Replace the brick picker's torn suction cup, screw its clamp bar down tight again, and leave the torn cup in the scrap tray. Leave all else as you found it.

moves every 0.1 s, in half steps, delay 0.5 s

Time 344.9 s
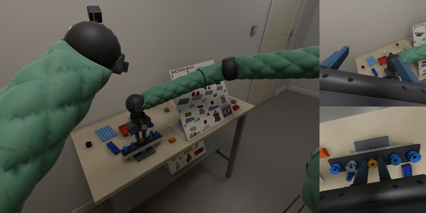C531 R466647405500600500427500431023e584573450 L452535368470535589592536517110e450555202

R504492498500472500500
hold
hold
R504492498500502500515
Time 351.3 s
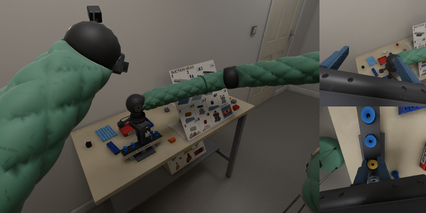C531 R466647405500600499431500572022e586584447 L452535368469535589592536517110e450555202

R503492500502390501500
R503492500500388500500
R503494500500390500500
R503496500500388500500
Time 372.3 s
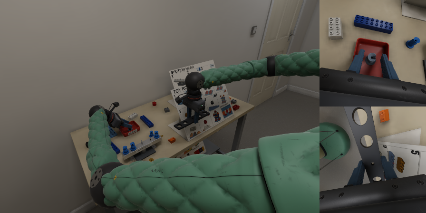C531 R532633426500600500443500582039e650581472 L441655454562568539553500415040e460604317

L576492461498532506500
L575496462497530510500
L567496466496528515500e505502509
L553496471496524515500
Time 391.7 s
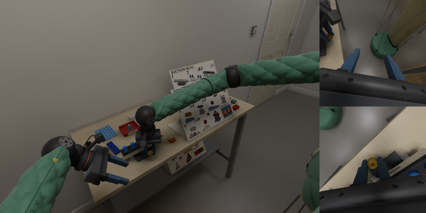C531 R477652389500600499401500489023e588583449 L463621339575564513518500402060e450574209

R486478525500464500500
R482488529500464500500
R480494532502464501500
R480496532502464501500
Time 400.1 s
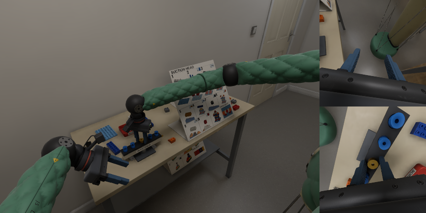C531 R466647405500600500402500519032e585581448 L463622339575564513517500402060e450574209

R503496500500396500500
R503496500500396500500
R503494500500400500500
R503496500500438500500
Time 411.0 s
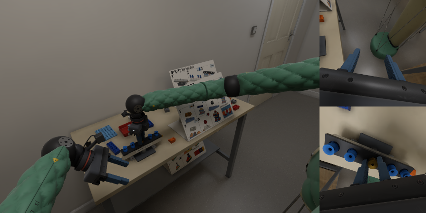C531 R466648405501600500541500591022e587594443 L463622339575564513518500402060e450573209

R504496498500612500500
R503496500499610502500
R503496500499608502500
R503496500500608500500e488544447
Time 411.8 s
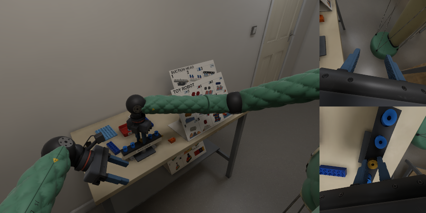C531 R466648405500600500586500449022e589612431 L463621339575564513518500402060e450573209

R503496500500500500500
R503496500500500500515
R503496500500500500510
hold
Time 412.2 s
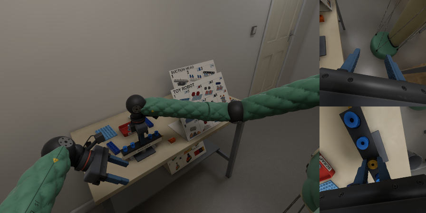C531 R466648405500600500543500410022e589621422 L463621339575564513518500402060e450574209

hold
hold
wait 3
R503498500500492500500
R503498500500454500500
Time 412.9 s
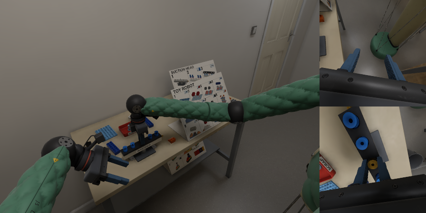C531 R466648405500600500542500409022e589621422 L463622339575564513518500402060e450574209

R503496500500412500500
R503494500500392500500
R503496500500388500500
R503496500500392500500
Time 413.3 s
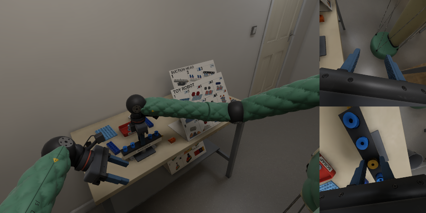C531 R466648405500600500543500410032e589621422 L463622339575564513518500402060e450574209

R504496498499390502500e487460523
R504496498497390500500
R503496500500388500500
R503494500500390500500
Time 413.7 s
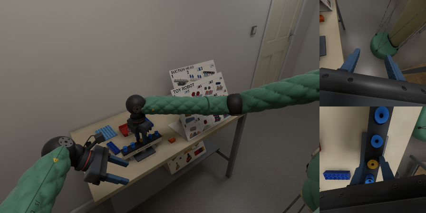C531 R466648405500600500589500454032e589614429 L463622340575564513518500402060e450574209

R503496500500388500500
R503496500499392502500
R503496500500390500500e484468508
R503496500500390500500
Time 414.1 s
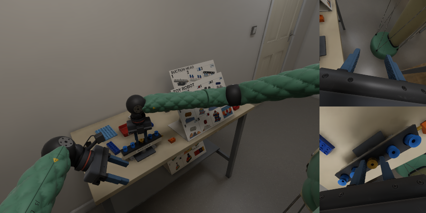C531 R466648405500600500594500534032e588604437 L463621339575564513518500402060e450574209

R503496500498392499500
R503494502498390499500
R503494500499388502500
R503496500499388502500
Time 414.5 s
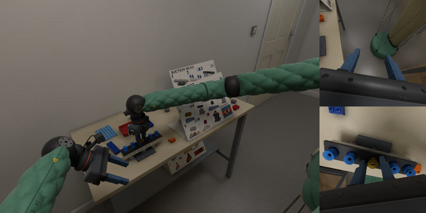C531 R466648405500600500537500593032e587594443 L463622339575564513517500402060e450574209

R503496500500390500500e482478496
R503496500500392500500
R502496497500392500500
R503496500500392500500
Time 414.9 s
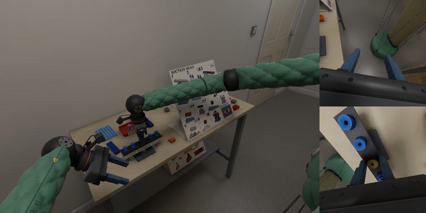C531 R466648405501600500456500590032e586587446 L463622339575564513517500402060e450574209

R503496500500390500500
R503498500500390500500
R503496500500392500500
R503496500498390499500e485488493
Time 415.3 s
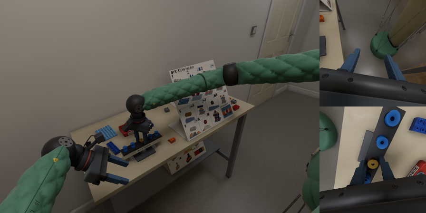C531 R466648405500600500404500527032e585580448 L463621339575564513517500402060e450573209

R503496500500388500500
R501496498500390500500
R503494500500398500500
R503498500500436500500
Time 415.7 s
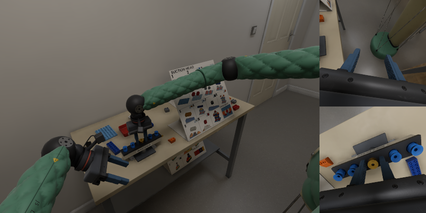C531 R466648405500600501415500448032e584573450 L463622339575564513517500402060e450573209

R503496500500478500500
hold
R503496500500500500468
hold
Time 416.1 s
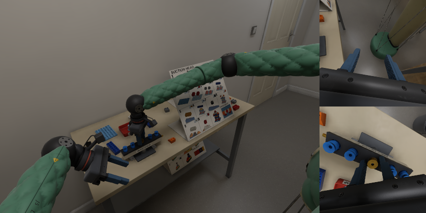C531 R466648405500600500481500402032e582569450 L463621340575564513517500402060e450574209

hold
hold
hold
hold
R503496500500508500500
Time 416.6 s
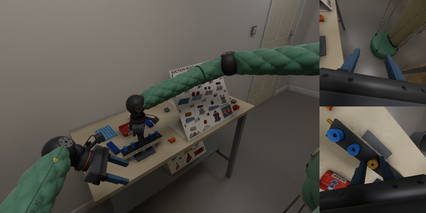C531 R466648405500600500501500400032e582567451 L463621339575564513518500402060e450574209

R503496500500546500500
R503496500500588500500
R503496500500608500500
R503496500500612500500e497534485
R503498500500610500500
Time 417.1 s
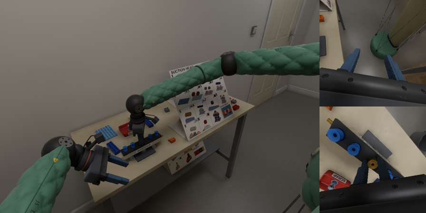C531 R466648405500600500500500400022e582567451 L463621339575564513517500402060e450574209

R503498500500610500500
R503498500500610500500
R503498500500610500500
R503498500500612500500
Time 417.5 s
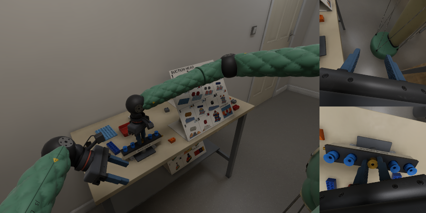C531 R466648405500600500439500421022e582570450 L463622339575564513518500402060e450574209

R503498500500610500500e495538481
R503498500500610500500
R503498500500608500500
R503498500500610500500
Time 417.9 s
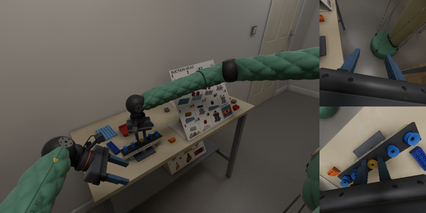C531 R466648405500600500400500491022e584575449 L463621339575564513518500402060e450573209

R503498500500612500500
R503498500500612500500e494540475
R503498500500610500500
R503498500500612500500
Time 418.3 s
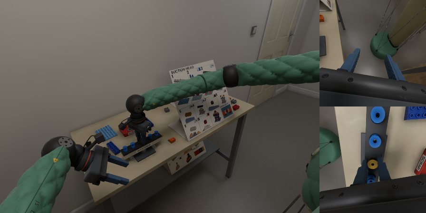C531 R466648405500600500420500560022e585582448 L463622339575564513518500402060e450574209

R503498500500610500500
R503498500500610500500e495544468
R503498500500612500500
R503498500500612500500
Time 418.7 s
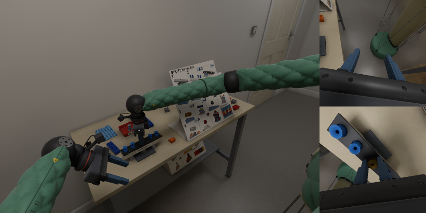C531 R466648405500600500501500600022e587589445 L463622339575564513518500402060e450574209

R503498500500610500500
R503498500500610500500
R503498500500610500500e490544457
R503498500500610500500
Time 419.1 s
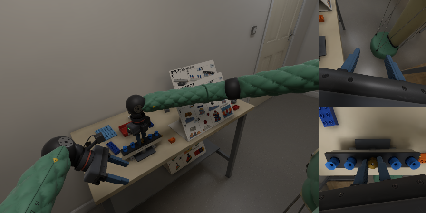C531 R466648405500600500575500566022e588597441 L463621339575564513518500402060e450574209

R503498500500610500500
R504498498499610502500
R503498500499602502500
R503498500500564500500
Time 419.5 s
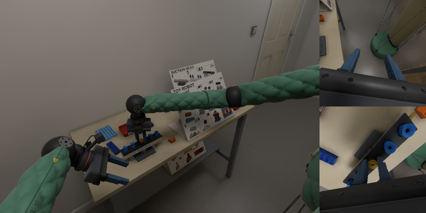C531 R466648405500600500599500488022e589606435 L463621339575564513518500402060e450574209

R503498500500522500500
hold
hold
R503498500500500500514
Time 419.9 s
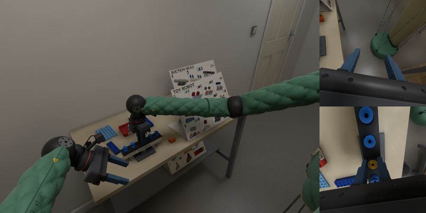C531 R466648405500600500559500419022e589616427 L463622339575564513518500402060e450574209

R503498500500500500510
hold
hold
hold
hold
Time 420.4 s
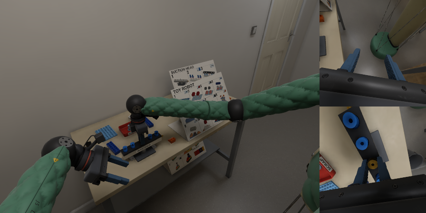C531 R466648405500600500542500409022e589619424 L463622340575564513517500402060e450574209

R504496498500492500500
R503496500500456500500
R503496500500418500500
R503496500499400502500e488460529
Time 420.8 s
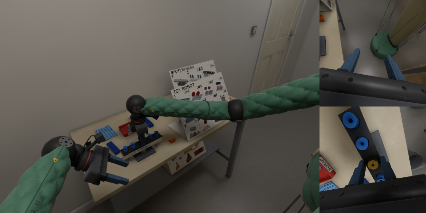C531 R466648405500600500542500409036e589619424 L463622340575564513517500402060e450574209

R503496500499398502500
R503496500500398500500
R501494498500398500500
R503494500500398500500
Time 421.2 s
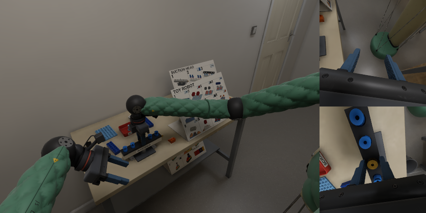C531 R466648405500600500554500416032e589618425 L463621339575564513518500402060e450574209

R504496501500398500500
R503496500498398499500e485464513
R503496500498396499500
R503496500499396502500
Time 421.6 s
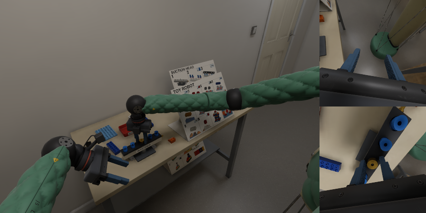C531 R466648405500600500599500487032e589609433 L463621340575564513518500402060e450574209

R503496500499396502500
R503496500500398500500
R503496500500400500500e485472503
R503496500500398500500
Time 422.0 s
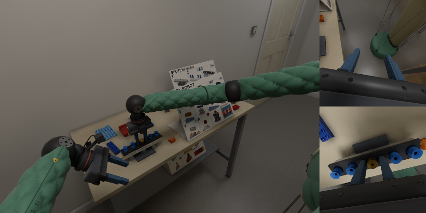C531 R466648405501600500580499560032e588600439 L463622339575564513518500402060e450574209

R503496500500396500500
R503494500500398500500
R503496500498396499500
R503496500497400500500
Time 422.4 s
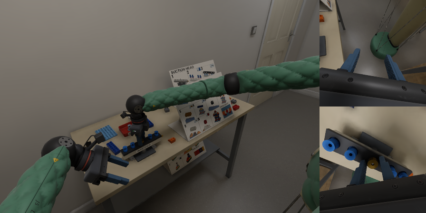C531 R466648405500600500515500599032e587591444 L463621339575564513517500402060e450574209

R503496500499398502500e484482498
R503496500500396500500
R504498498500398500500
R501494498500396500500
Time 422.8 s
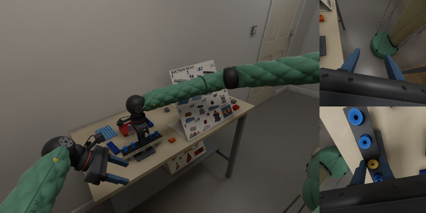C531 R466648405500600501441500581032e586584447 L463622339575564513517500402060e450573209

R503496500500396500500
R503496500500396500500
R503496500500398500500
R503496500500398500500e486492492
